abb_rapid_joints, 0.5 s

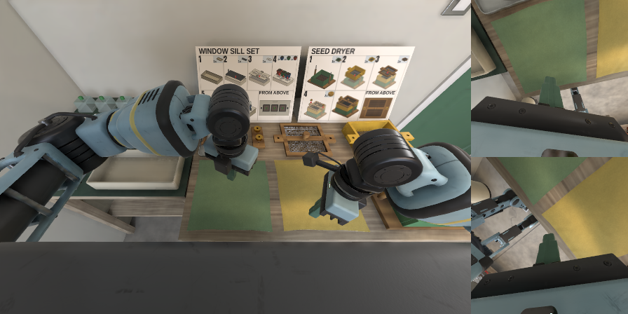R joints 65 53 -48 141 81 -103 13, 303 -199 124, -9 16 -98, 89 -43 -15, 0. L joints 98 15 -78 110 79 -102 64, 392 11 151, 0 0 -100, -47 -88 0, 0. Torso joints 440. Base. Head 0 54. Camera 168 0 543, 59 0 -81, 0 -100 0
T_ROB_R: MoveAbsJ [65.1,52.7,-47.7,140.5,80.9,-103.4,13.0], vmax, fine, tool0;
T_ROB_R: g_MoveTo 0.0;
T_ROB_L: MoveAbsJ [98.1,15.5,-77.7,110.0,79.4,-102.5,63.8], vmax, fine, tool0;
T_ROB_L: g_MoveTo 0.0;
Set_torso [440.2];
Set_base [0.0,0.0,0.0];
Set_head [0.0,54.0];

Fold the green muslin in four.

T_ROB_R: MoveAbsJ [76.8,44.4,-63.9,139.8,75.8,-104.7,7.4], vmax, fine, tool0;
T_ROB_R: g_MoveTo 0.5;
T_ROB_L: g_MoveTo 0.4;
Set_base [-0.2,-0.1,0.0];
